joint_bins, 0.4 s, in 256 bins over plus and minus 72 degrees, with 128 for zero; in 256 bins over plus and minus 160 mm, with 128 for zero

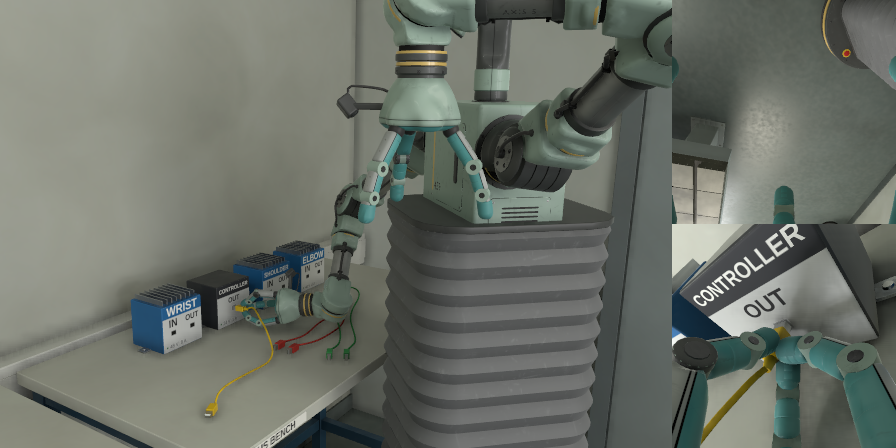R joints 33 54 -101 89 101 100 87, 466 -446 48, 92 -38 -12, -25 -31 -92, 3, tips 0 -12 145, 2 1 141, -9 9 145. L joints 8 121 9 119 -90 109 -95, 298 413 484, 0 0 -100, 0 -100 0, 142, tips 0 82 147, 71 -41 147, -71 -41 147. Torso joints 488. Base. Camera 537 1131 627, -19 -96 -22, -98 19 1

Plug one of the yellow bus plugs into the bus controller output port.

129 128 128 125 131 124 131 24 128 128 128 128 128 128 128 128 128 127 128 128 128 128 128 128 255 128 128 128 128 128 128 128 128 128 128 128 128 128
